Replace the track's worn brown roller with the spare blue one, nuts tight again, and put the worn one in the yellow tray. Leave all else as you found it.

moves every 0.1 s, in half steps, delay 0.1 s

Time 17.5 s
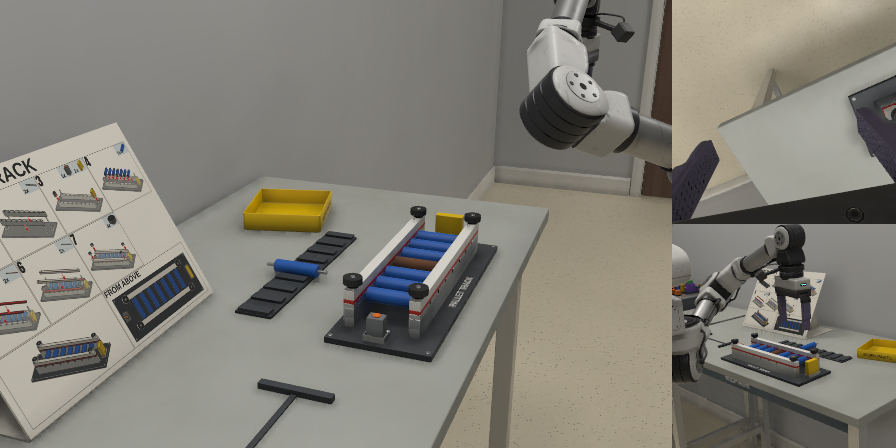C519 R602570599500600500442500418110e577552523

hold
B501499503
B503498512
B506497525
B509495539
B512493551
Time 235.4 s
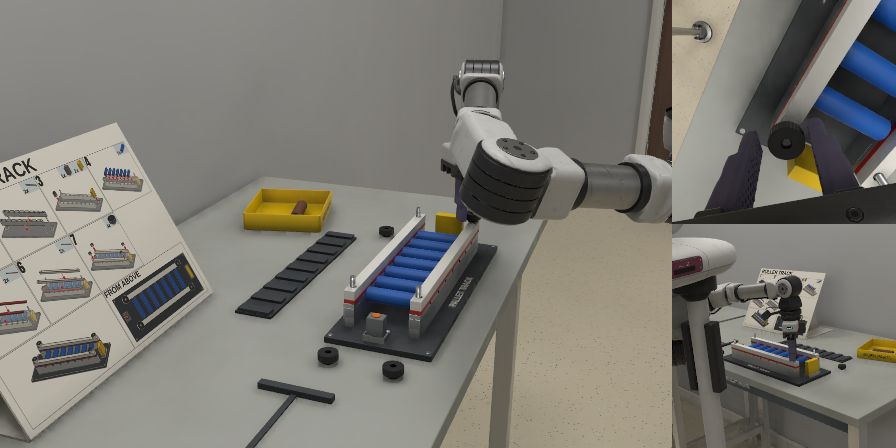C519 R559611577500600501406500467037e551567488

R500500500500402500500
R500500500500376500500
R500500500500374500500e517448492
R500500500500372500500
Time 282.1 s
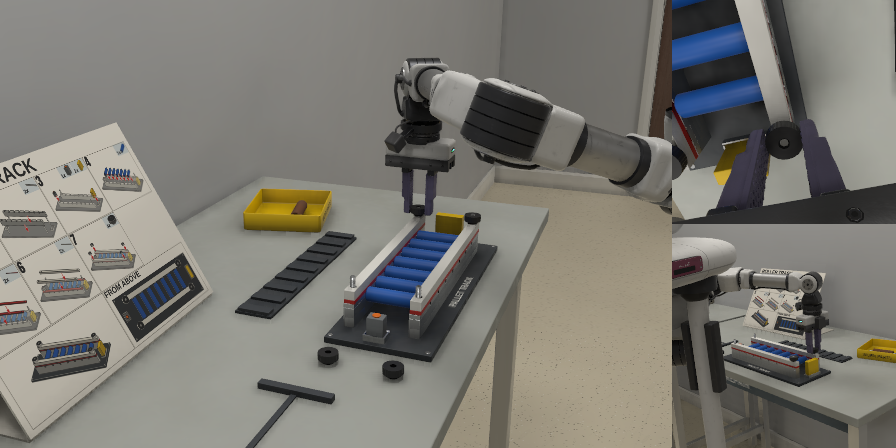C519 R536611586500600501407500538026e552550497

hold
R501500498498500499492
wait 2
R502500499501550498500
R502500499500600500500e488538497
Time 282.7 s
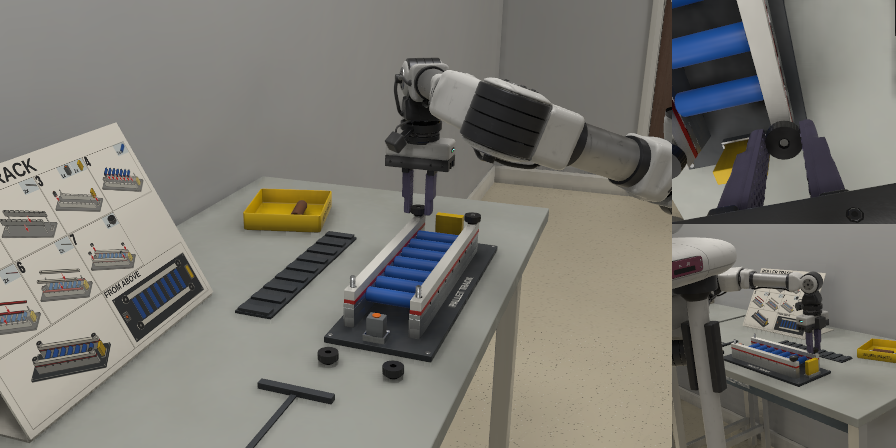C519 R536611586500600501412500547026e552551497

R502500499498626499500
R502502499498628499500
R503502497500630500500
R503502497498630499500
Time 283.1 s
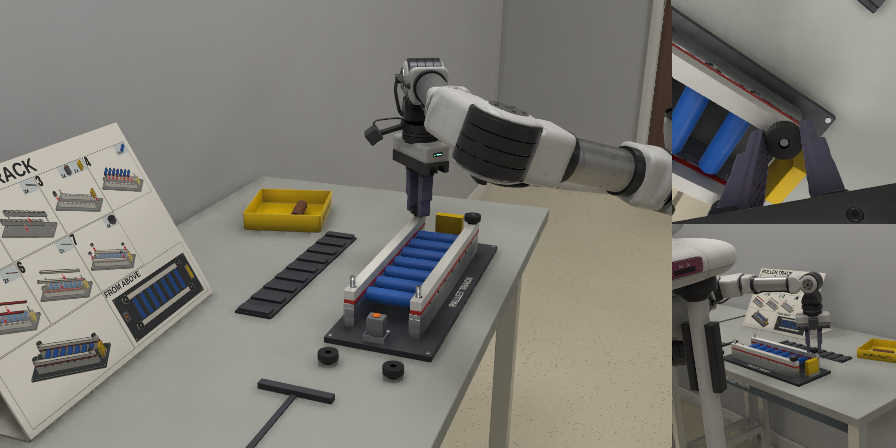C519 R536611586500600500479500598026e550559497

R503500497498630499500
R501500498498630499500e489540501
R501500496498630499500
R501502496498628499500
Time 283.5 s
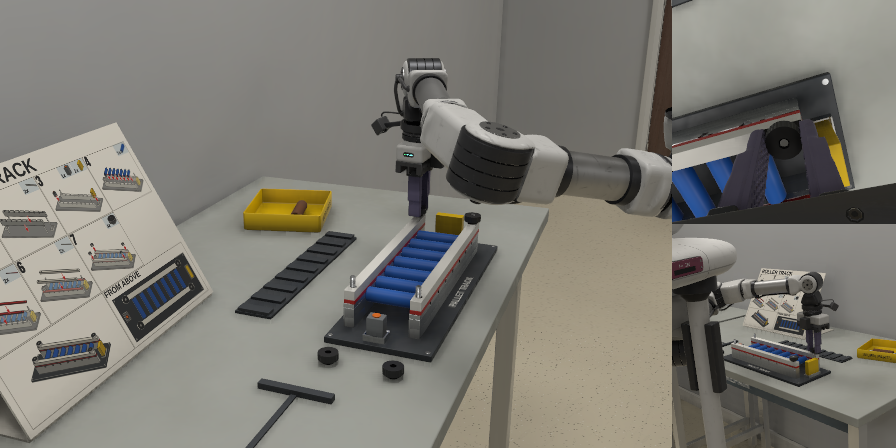C519 R536611587500600500563500578026e548566497

R501500496498628499500e500502500
R501500496498630499500e502490499
R501500498498630499500
R501500498498630499500
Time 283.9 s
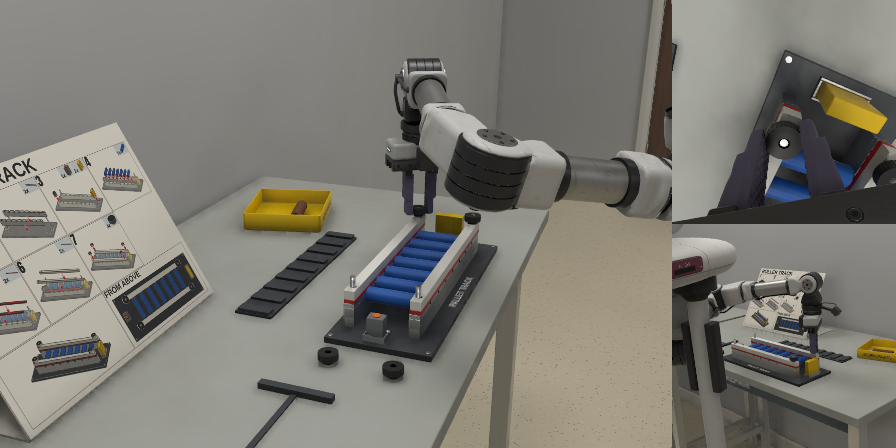C519 R536611587500600500600500500026e548567497

R501502498499628502500e502494501
R501502498499628502500
R501502496499628502500
R501502496500628500500e501500498
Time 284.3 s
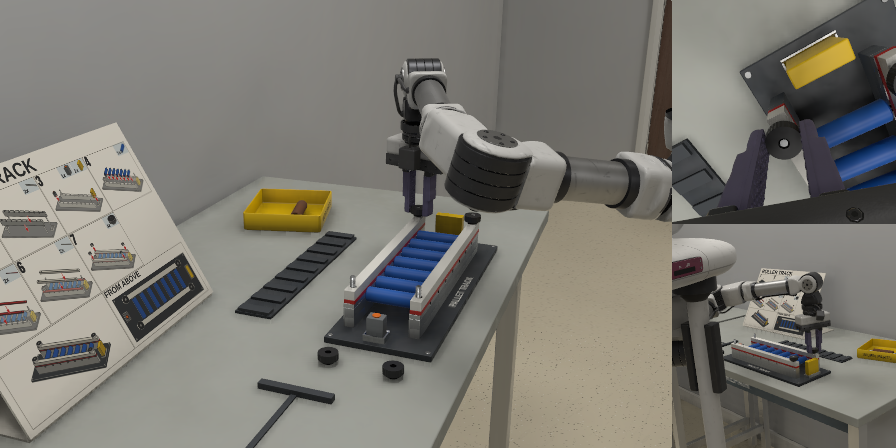C519 R536612586500600500563500423026e547568497

R501502498500628500500e503486497
R501500498499628502500
R501500498499628502500
R501500496500628500500e501502498
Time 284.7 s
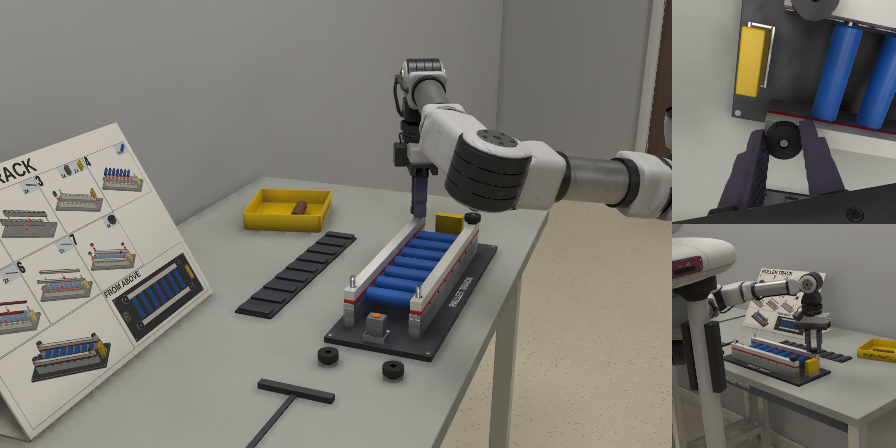C519 R536612586500600501480500402026e547568497

R501500498500628500500e502490499
R501500498500620500515
R501500498500582500511
R501500498500538500500
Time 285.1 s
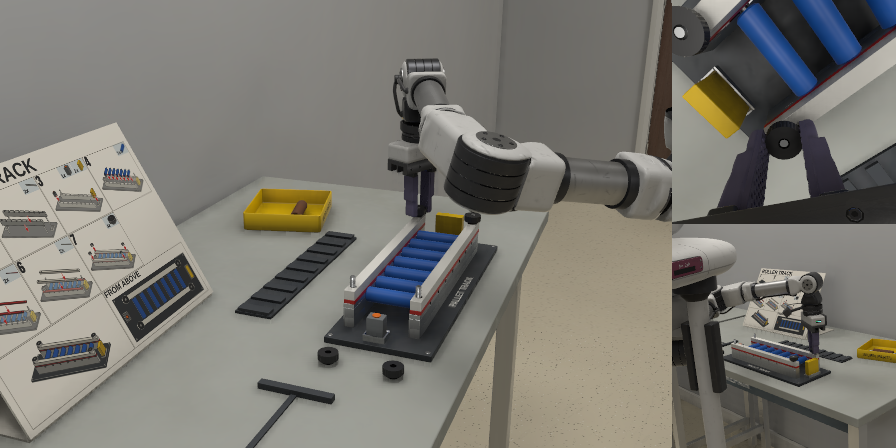C519 R536612586500600501417500444026e547568498

R501500498500512500500
hold
hold
hold
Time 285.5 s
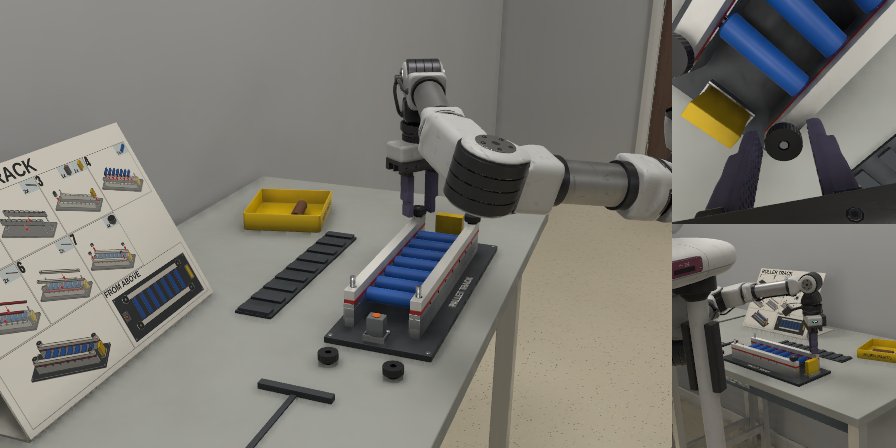C519 R536612586500600501414500448037e547568497

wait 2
R500500500500450500500
R500500500500400500500
R500500500500374500500
R500500500500374500500
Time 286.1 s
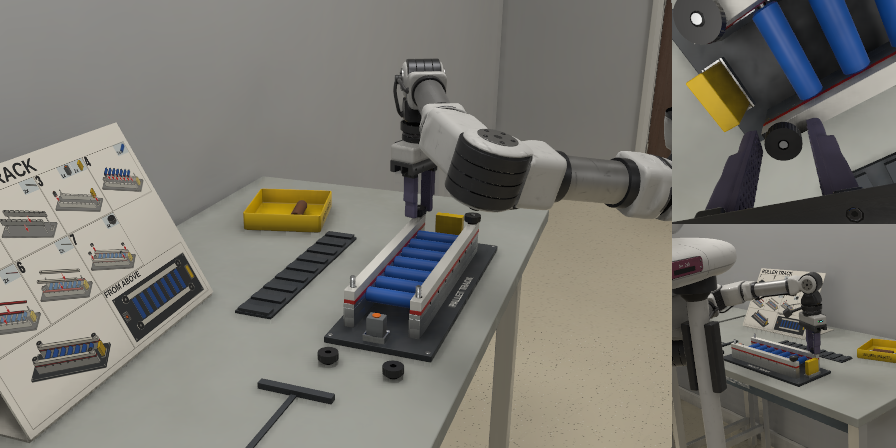C519 R536612586500600501454500411037e548565497

R500500500500374500500
R500500500500372500500
R500500500500372500500
R500500500500372500500
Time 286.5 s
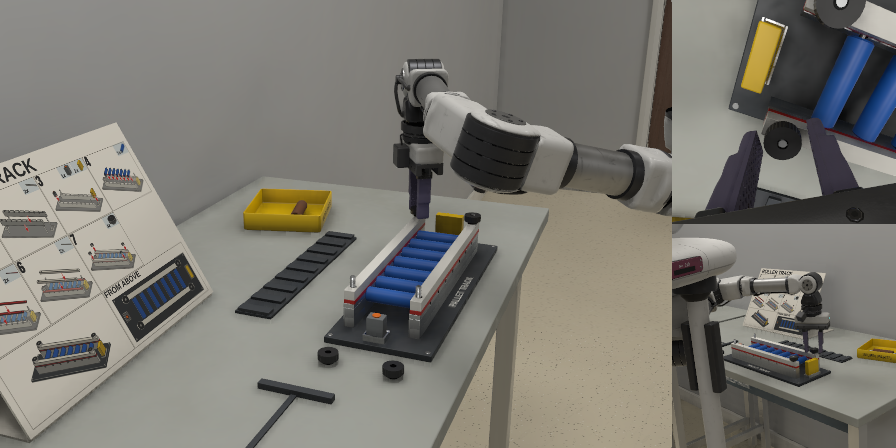C519 R537612586499600500539500408037e550558497

R500500500500374500500
R500500500500374500500
R500500500500374500500e504488499
R500500500502372501500e501500496
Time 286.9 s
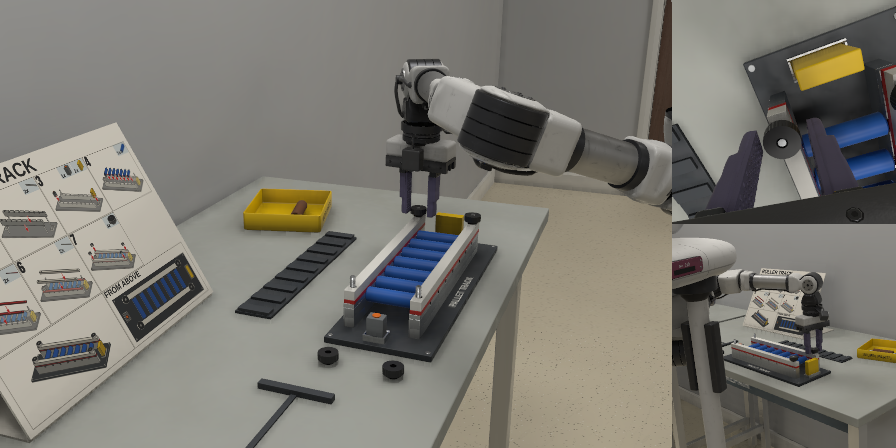C519 R537612586500600499596500472037e552552497

R500500500502372501500e499506498
R500500500500372500500e498504499
R502500501500374500500
R500500500500374500500e499500502
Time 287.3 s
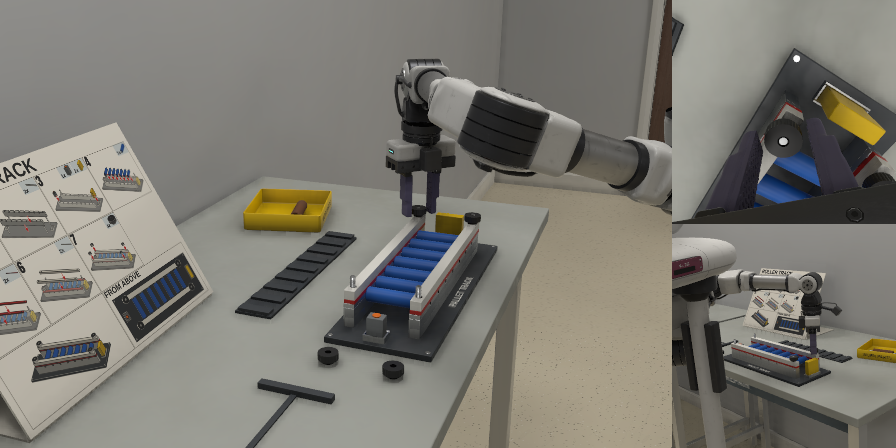C519 R536612586500600499582500557037e552552497

R500500500500372500500e500500500
R500502500500372500500e498506499
R500500500500374500500e500500500
R500500500500374500500e500500500
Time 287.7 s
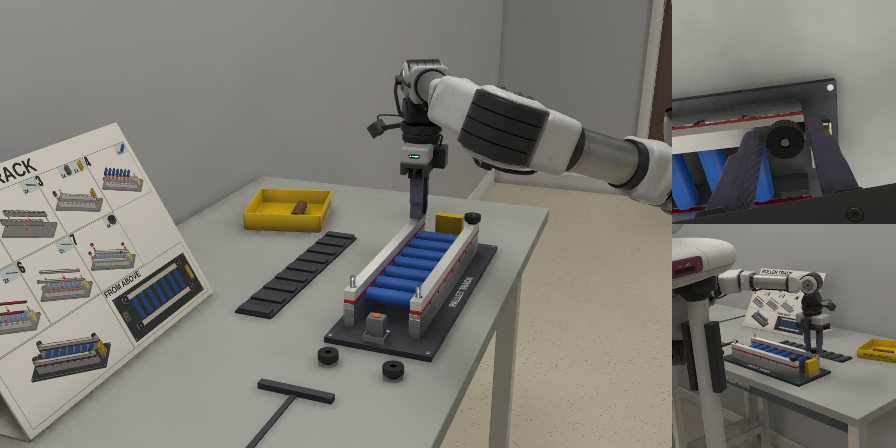C519 R536612586500600500508500600037e552553497

R500500500500372500500e498504499
R500500500500372500500
R500500500500374500500e504490501
R500500500500380500482e500502500
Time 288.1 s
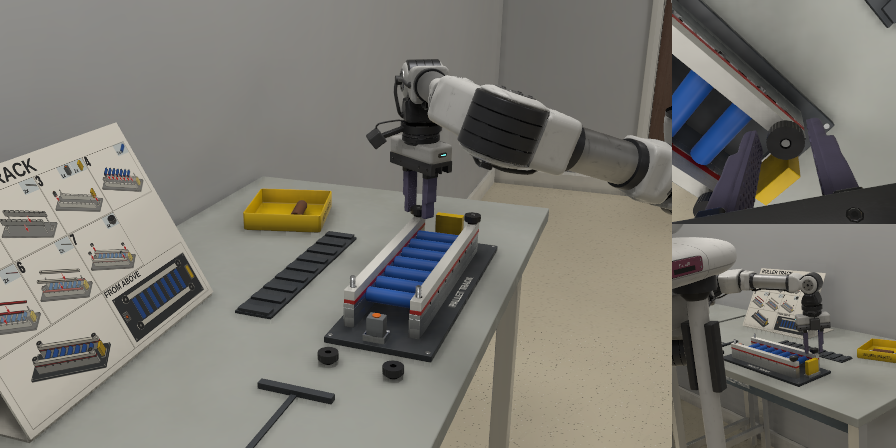C519 R536612586500600500428500569037e552551497

R500500500500418500500
R500500500500462500500
hold
hold
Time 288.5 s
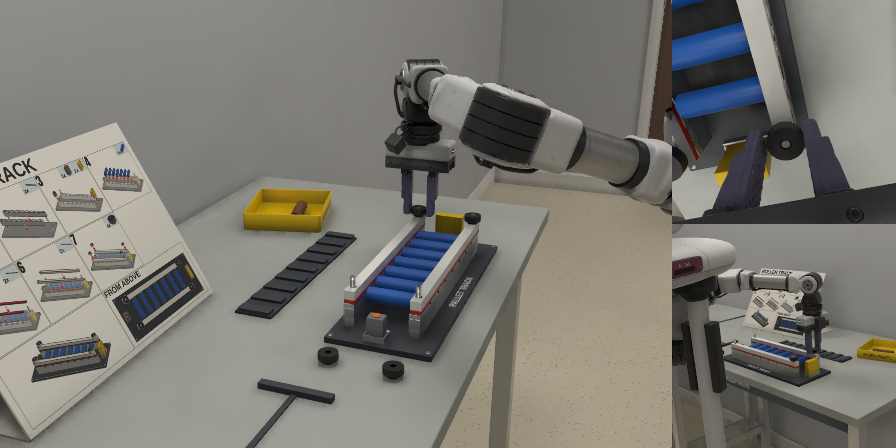C519 R536612586500600501407500538027e552552497

hold
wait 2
R502500499498550499500
R502500499498600499500
R502500499500626500500e487544496
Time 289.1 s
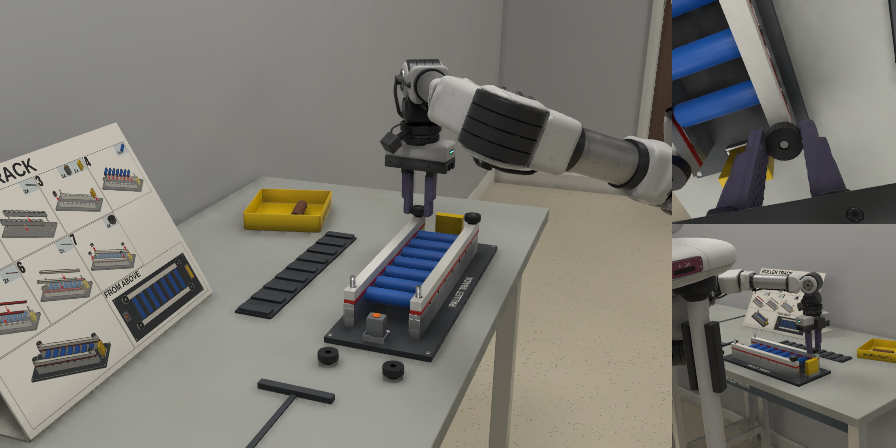C519 R536612586500600500424500564027e551554497

R502500499500628500500
R502500499500630500500
R502500499498630499500
R502500499498630499500
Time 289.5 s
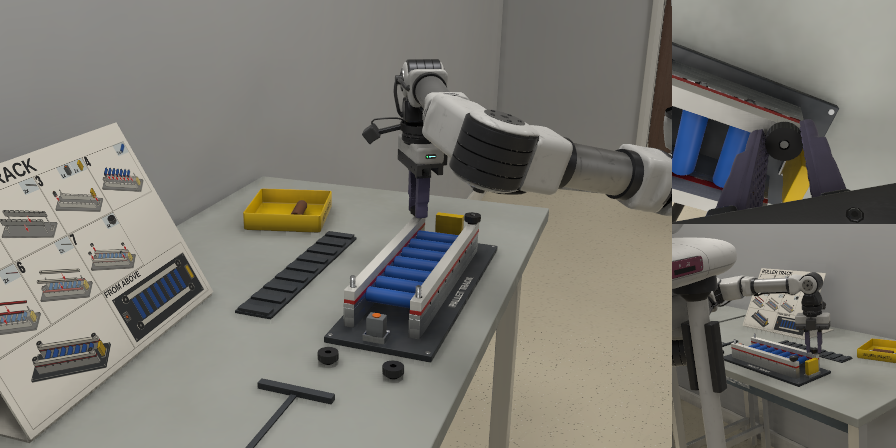C519 R536612586500600500501500600027e549561497

R502500499498630499500
R502498499498630499500e492532506
R502498499498630499500
R502498499498630499500e500500500
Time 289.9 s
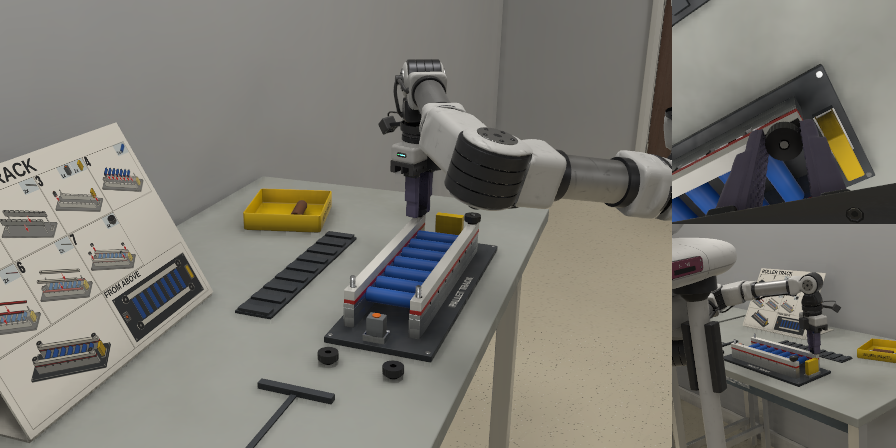C519 R536612587500600500578500562027e547568498

R503498497498630499500
R503500497498630499500
R501500496500630500500e499510498
R501498496500630500500e503488497
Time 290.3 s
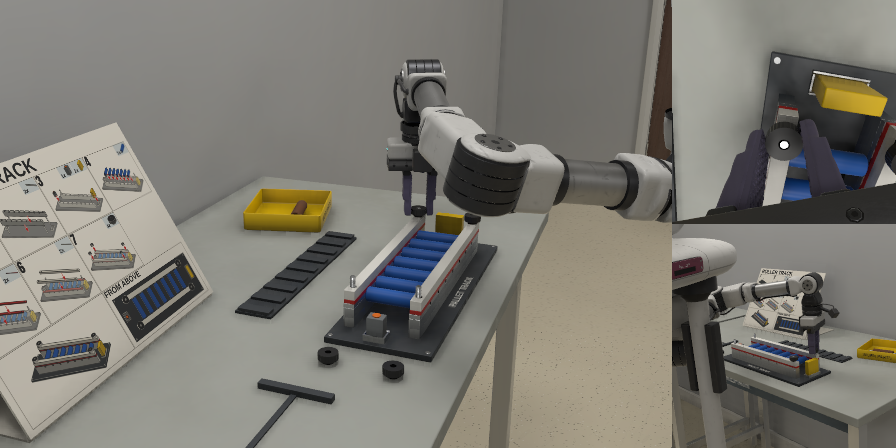C519 R536612587500600500598500478027e547568498

R501498496499628502500
R501498496499628502500
R501498498499630502500e500500500
R499498498499630502500e503488497
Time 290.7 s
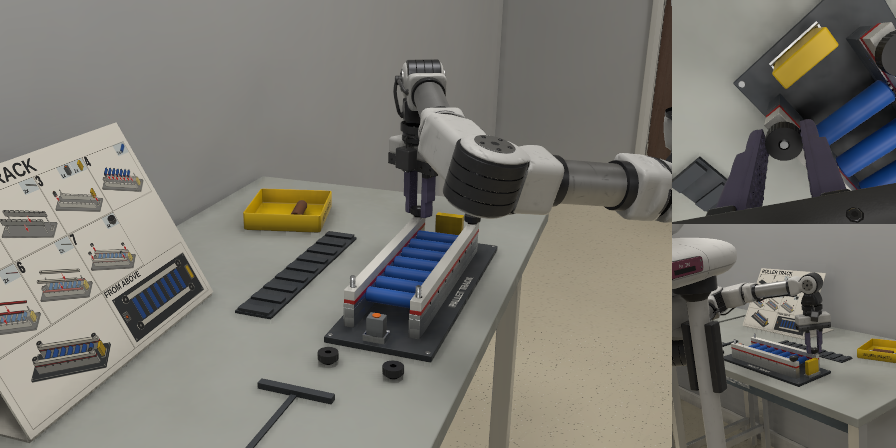C519 R537612586500600500545500411027e547568498

R499498498499630502500
R499500498500630500500e499510498
R499500498500630500500e503488497
R499500498500628500500
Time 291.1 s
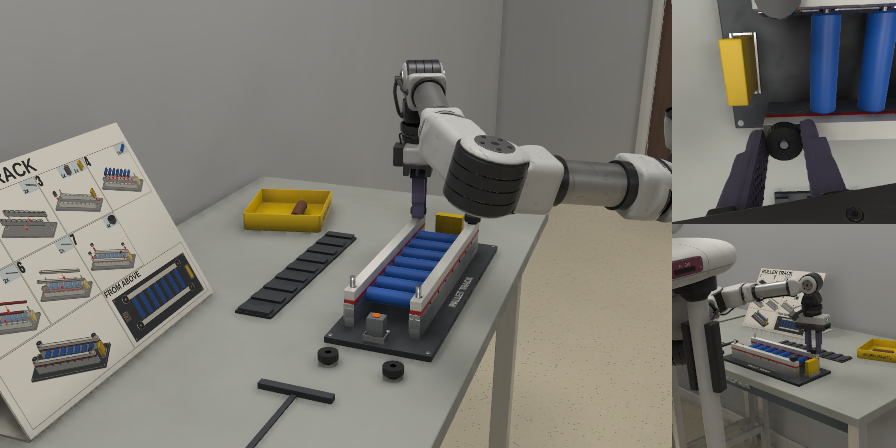C519 R536612586500600500459500409027e547567497

R499500498500620500515
R501500498500582500510
R501500498500538500500
hold
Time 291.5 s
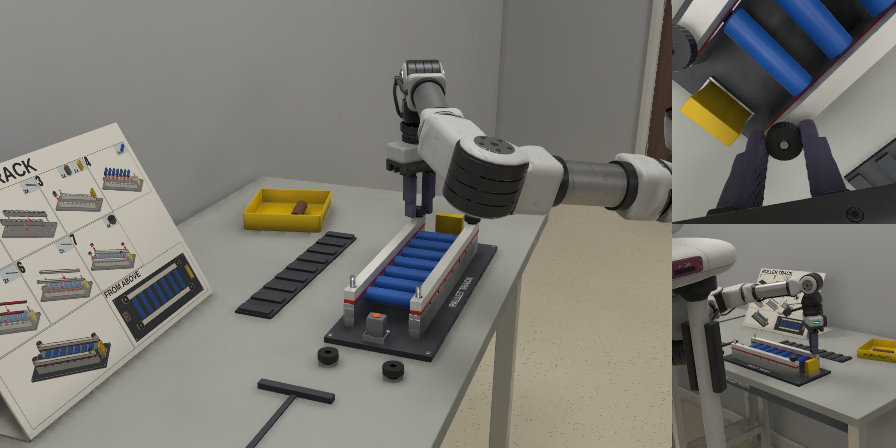C519 R536612586500600500415500447027e547569498

R501500498500502500500
hold
hold
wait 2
R500500500500450500500
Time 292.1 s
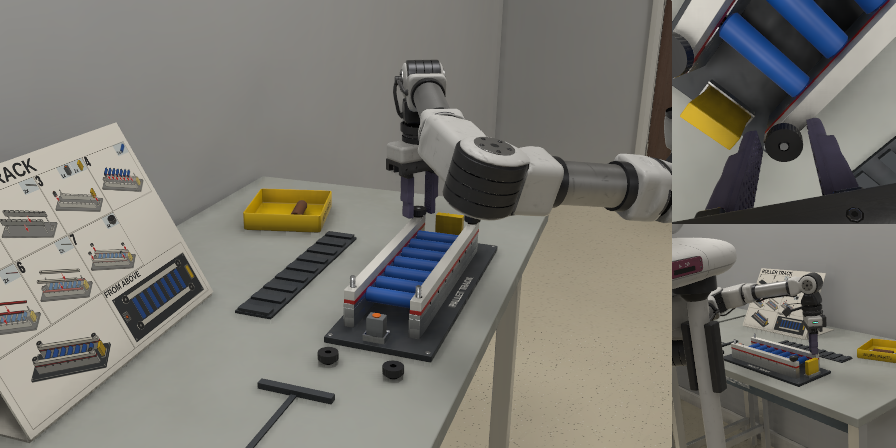C519 R536612586500600500415500448037e547569498

R500500500500402500500
R500500500500376500500
R500500500500374500500
R500500500500372500500
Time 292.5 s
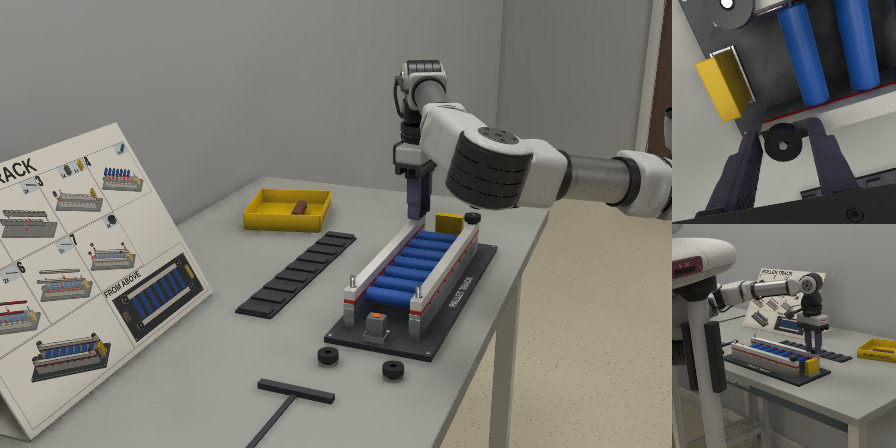C519 R537612586500600500474500403037e548564497

R500500500500372500500
R500500500500372500500
R500498500500374500500
R500498500500374500500
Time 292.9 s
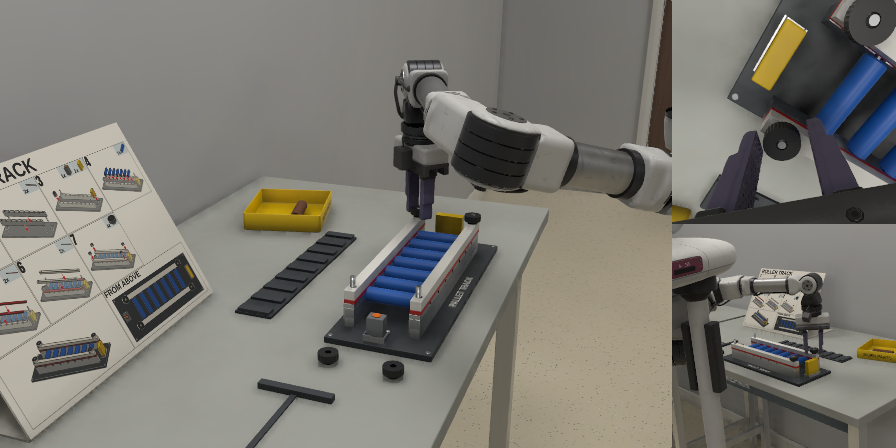C519 R537612586500600500558500419037e550557497

R500500500500372500500
R500500500500372500500e508476500
R500500500500374500500e502494501
R500500500500374500500e502494501
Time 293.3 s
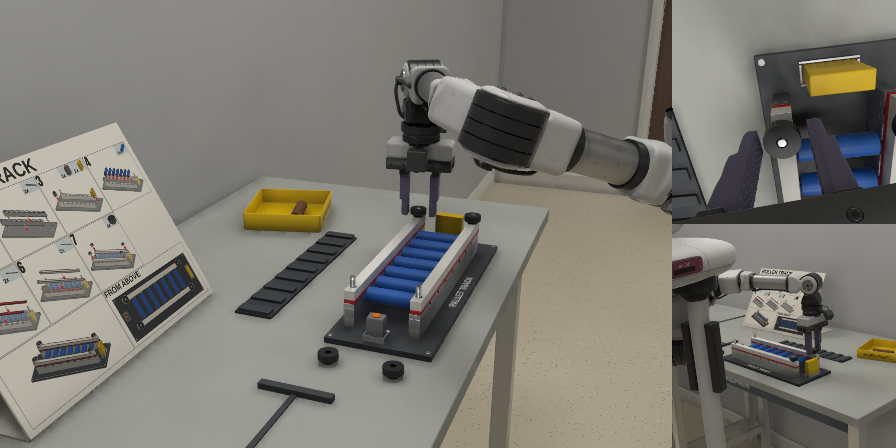C519 R537612586500600499600500494037e552553497

R499500502500372500500e498506501
R499500502500372500500
R500500500500374500500e500500500
R499498498499374502500e501500498
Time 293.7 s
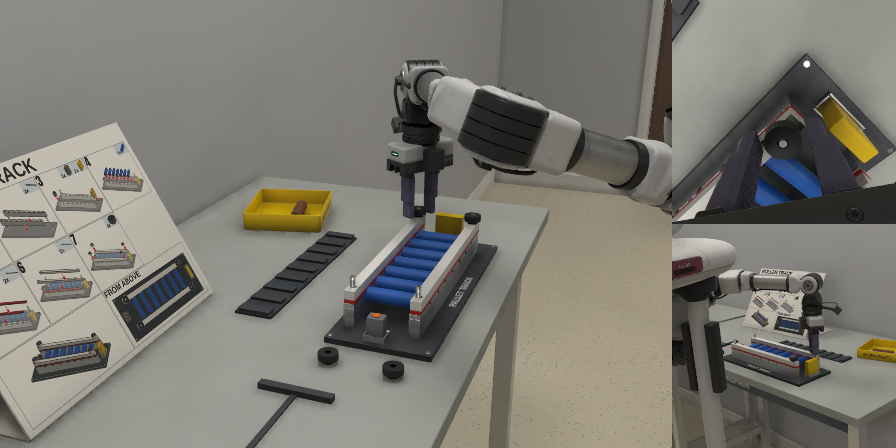C519 R536612586501600499568500574037e552552497

R500500500499372502500e499504498
R500500500500372500500e498506499
R502500501500372500500
R500500500500374500500e500500500
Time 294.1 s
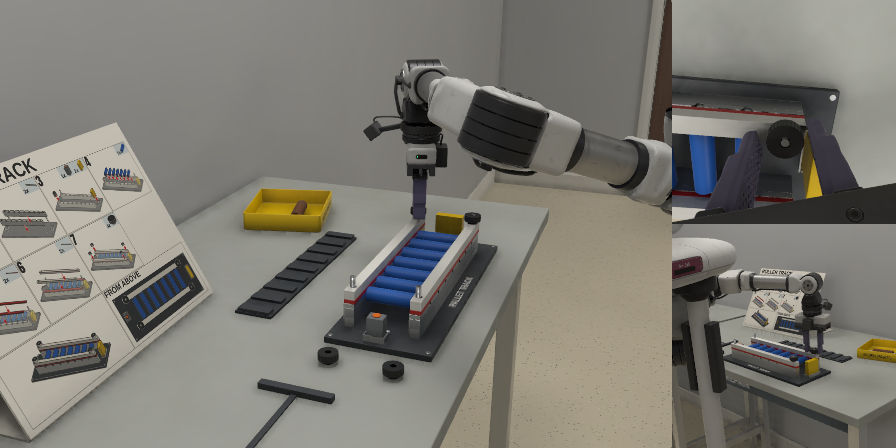C519 R536612586501600500486500599037e552552497

R500500500500374500500e500500500
R500502500500374500500
R500500500500380500463
R500498500500418500500
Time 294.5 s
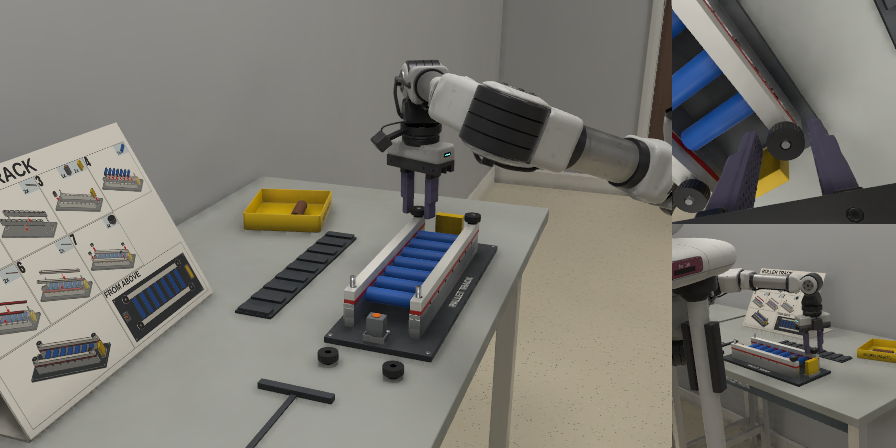C519 R536612586500600500415500553037e553549497

R500500500500462500500
R500502500500490500500
hold
hold
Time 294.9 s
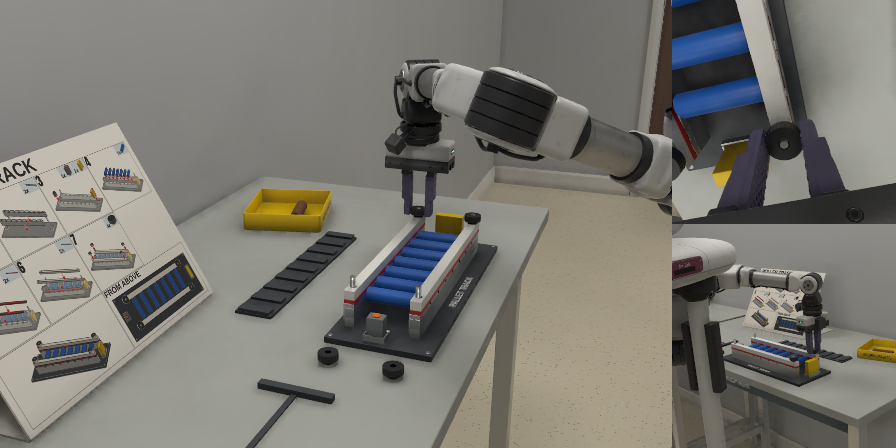C519 R536612586500600501407500537026e554547498

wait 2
R502500499500550500500e490524497
R502500501500600500500
R502500501500628500500
R502500501500630500500
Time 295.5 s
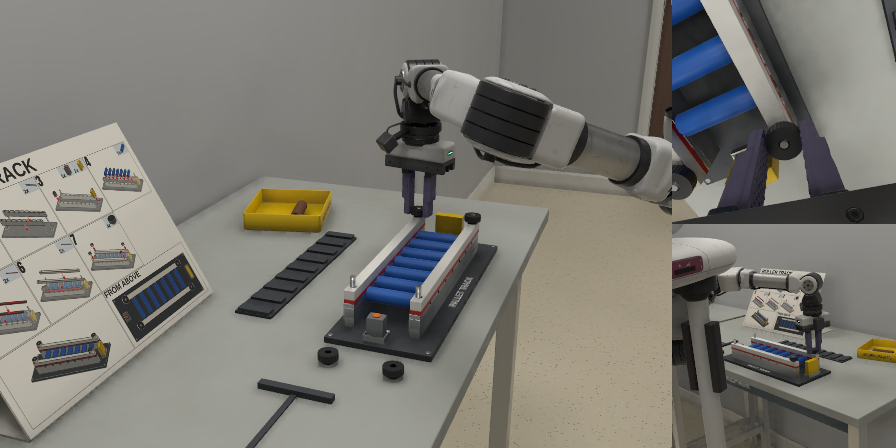C519 R536612586500600500431500572026e551553497

R502500499500630500500
R502500499500630500500
R502500499500630500500e489540501
R502500499500632500500
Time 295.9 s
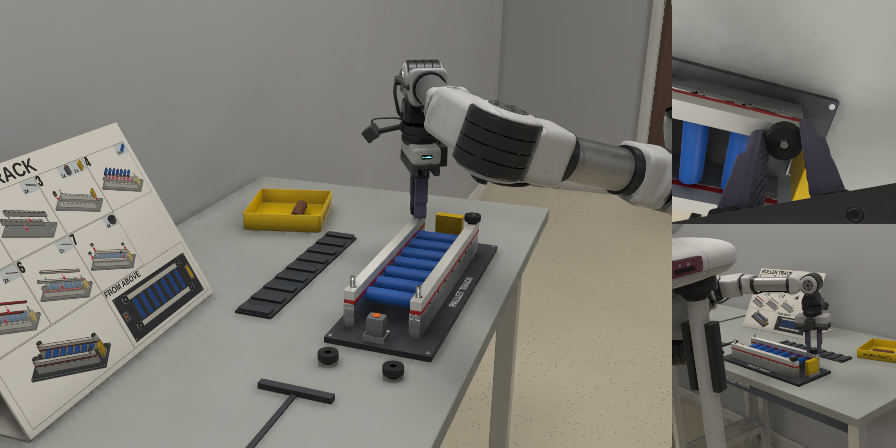C519 R536612586500600500512500599026e549560497

R502500499500632500500
R503500497500630500500
R503500497500630500500
R503500497499630502500
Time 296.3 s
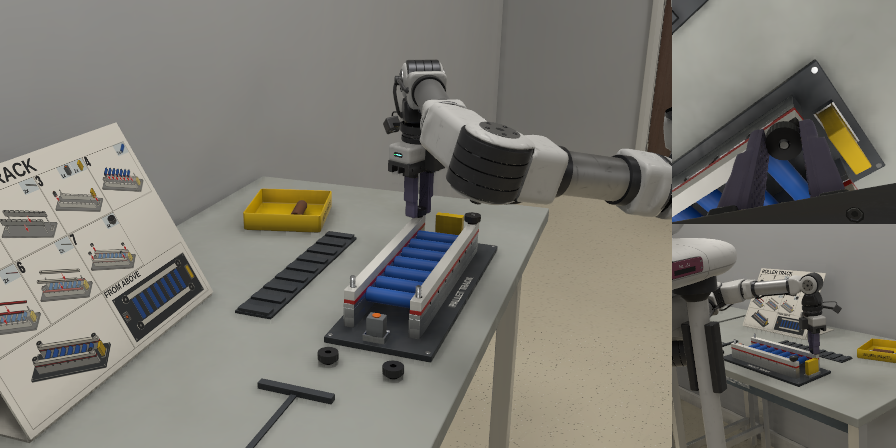C519 R536612587500600500585500553026e548566497

R503500497499630502500e499508498
R503500497500630500500e501498496
R501500496498630499500
R501500496499632502500
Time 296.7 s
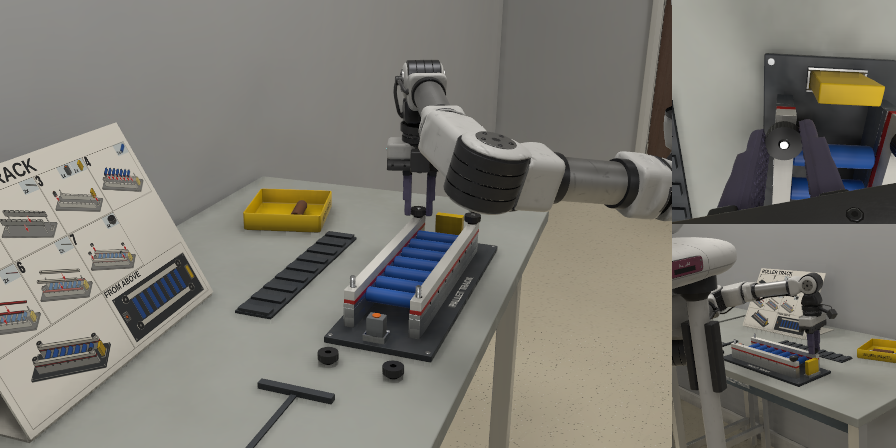C519 R536612587500600500597500478026e548567497

R501500496499632502500e502492499
R501500496499630502500
R501500496499630502500
R501502496500630500500e498514501
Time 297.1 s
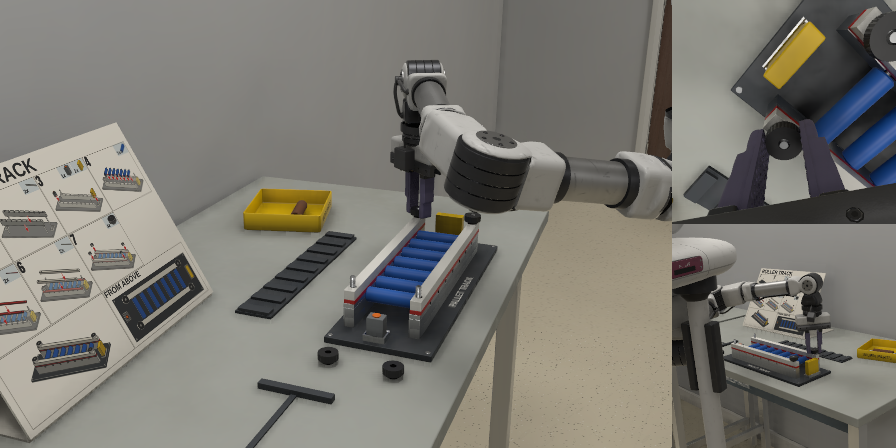C519 R537612586500600500534500406026e547568497

R501502498500632500500e502490499
R501502498500624500500
R501500498500584500500
R501500498500540500500
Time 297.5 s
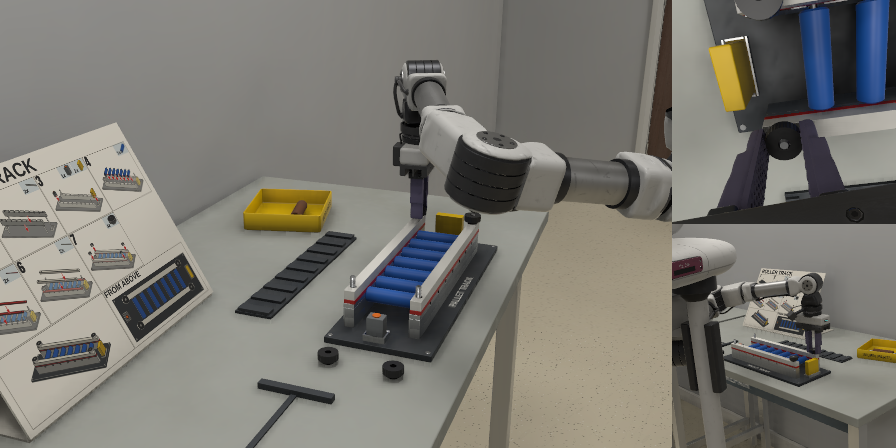C519 R537612586500600501454501411027e547568497

hold
R501500498
hold
R501500498500504500515
R501500498500504500514
hold
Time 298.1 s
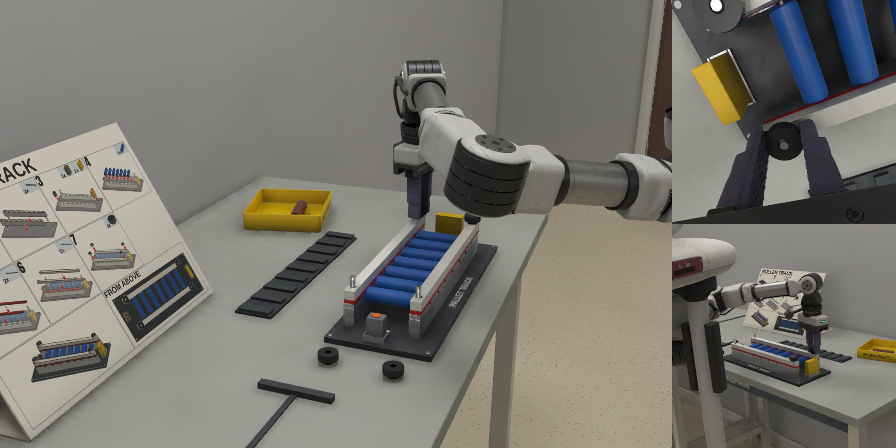C519 R536612586500600501447501415027e547568497

hold
hold
hold
R500492500
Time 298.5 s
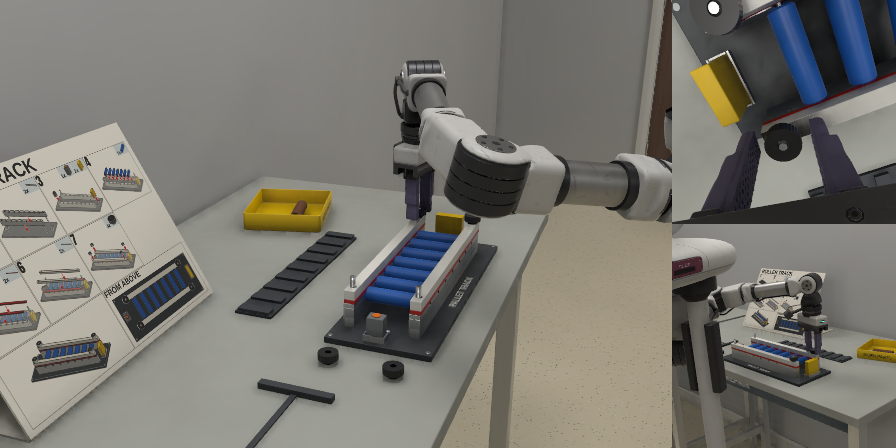C519 R537612586500600501446501416041e547568497

R500478500
R497468495500494500500
R492468485499480502500e512464489
R484472462500456500504e522458467
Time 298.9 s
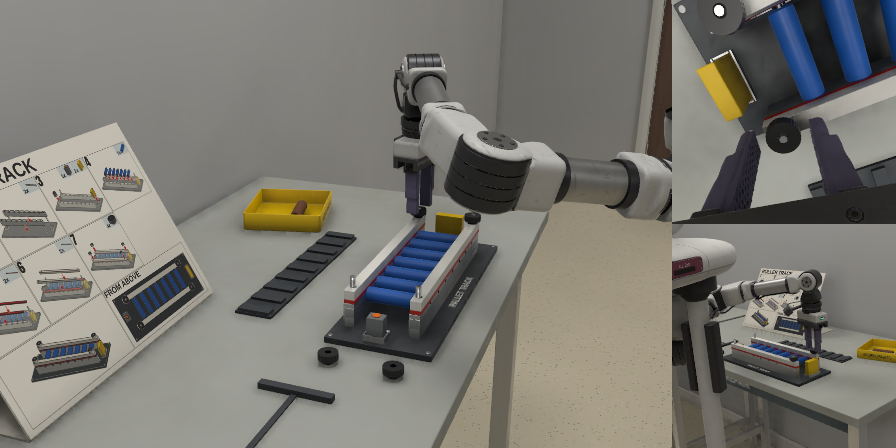C519 R536608585500600501448501415041e548564496

R472476431500428500500
R461482405500406500500
R454492387500396500500
R451498375501392498500
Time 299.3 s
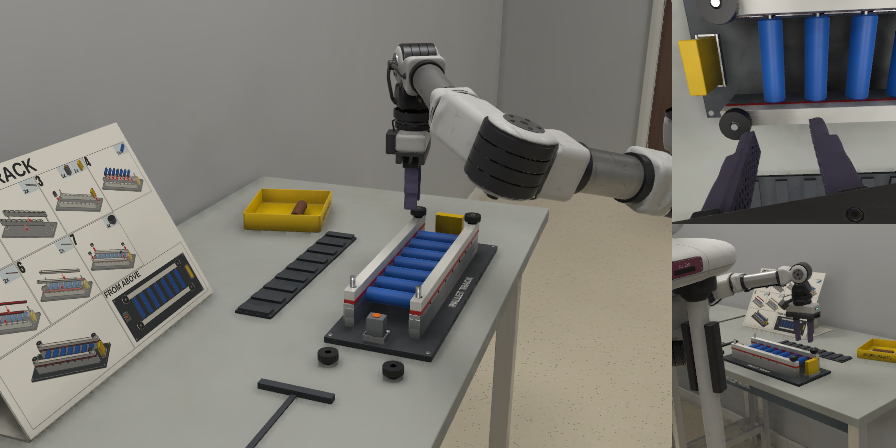C519 R530603570499600500498500400045e557559482

R448498370500390500500
R446496372498390499500
R445496374498390499500
R447498374500390500500
